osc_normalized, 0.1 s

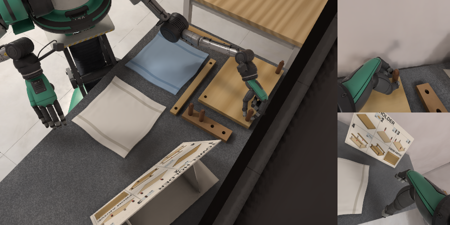R 455 -199 213, 0 0 -100, 100 0 0, 96, tips 15 -12 123, 21 106 124, 4 106 125, -13 107 122, -28 104 102. L 701 431 53, 37 -54 -76, -84 -54 -2, 6, tips 16 -32 124, 16 -61 125, 7 -45 62, -10 -42 56, -22 -42 51. Base. Camera 1093 -113 1077, -46 23 -86, 46 89 0

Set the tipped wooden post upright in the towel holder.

[0.000, 0.000, 0.000, 0.000, 0.000, 0.000, -1.00, 0.000, 0.000, 0.000, 0.000, 0.000, 0.000, 0.000, 0.000, 0.000, 0.000, 0.000, 0.000, 0.000, 0.000, 0.000, 0.000, 0.000, 0.000, 0.000, 0.000, 0.000, 1.00, 0.000, 0.000, 0.000, 0.000, 0.000, 0.000, 0.000, 0.000, 0.000, 0.000, 0.000, 0.000, 0.000, 0.000, 0.000, 0.000, 0.000, 0.000]
